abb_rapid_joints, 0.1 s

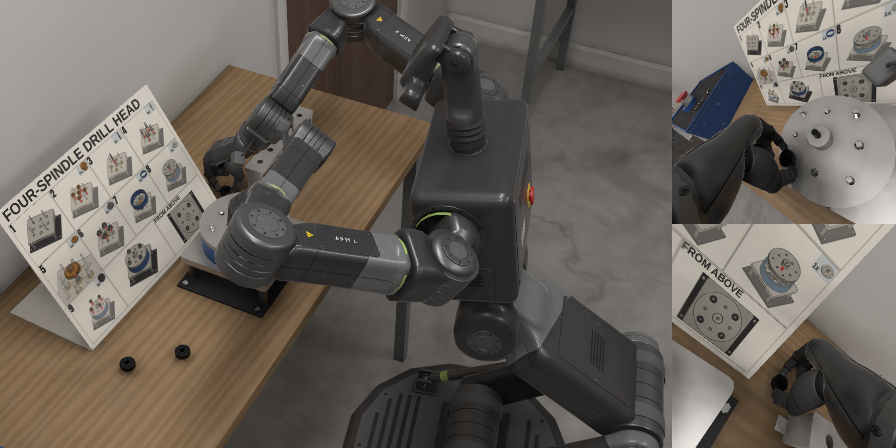R joints 115 32 -114 110 -121 71 -84, 544 -114 20, 0 1 -100, 99 -17 0, 11, tips 15 28 124, 16 65 125, 6 45 63, -10 43 56, -22 41 51. L joints 129 32 -100 130 83 -100 124, 407 119 130, 0 0 -100, -86 -50 0, 16, tips 15 -25 124, 15 -68 125, 7 -44 70, -10 -42 61, -22 -41 56. Torso joints 185. Camera -45 1357 1391, 17 -71 -68, -97 -23 0
T_ROB_R: MoveAbsJ [115.3,32.2,-113.6,109.6,-121.0,71.1,-83.9], vmax, fine, tool0;
T_ROB_R: g_MoveTo 11.4;
T_ROB_R: Set_thumb [15.5,28.3,124.1];
T_ROB_R: Set_index [15.6,64.8,125.4];
T_ROB_R: Set_middle [6.4,44.6,62.9];
T_ROB_R: Set_ring [-10.3,42.8,55.7];
T_ROB_R: Set_little [-21.7,41.4,51.1];
T_ROB_L: MoveAbsJ [129.2,31.5,-100.5,130.2,82.9,-100.0,124.4], vmax, fine, tool0;
T_ROB_L: g_MoveTo 15.9;
T_ROB_L: Set_thumb [15.4,-25.5,124.4];
T_ROB_L: Set_index [15.4,-68.5,125.3];
T_ROB_L: Set_middle [6.7,-44.4,69.6];
T_ROB_L: Set_ring [-9.8,-41.9,61.3];
T_ROB_L: Set_little [-21.8,-40.8,55.6];
Set_torso [184.8];

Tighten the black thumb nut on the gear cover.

T_ROB_R: g_MoveTo 0.0;
T_ROB_R: Set_thumb [16.3,38.2,121.5];
T_ROB_R: Set_index [16.8,55.3,122.8];
T_ROB_R: Set_ring [-10.7,42.4,55.8];
T_ROB_R: Set_little [-21.0,40.5,52.0];
T_ROB_L: g_MoveTo 0.0;
T_ROB_L: Set_thumb [15.2,-37.7,122.1];
T_ROB_L: Set_index [16.7,-55.6,123.0];
T_ROB_L: Set_middle [6.7,-44.4,69.7];
T_ROB_L: Set_little [-21.6,-40.8,55.7];
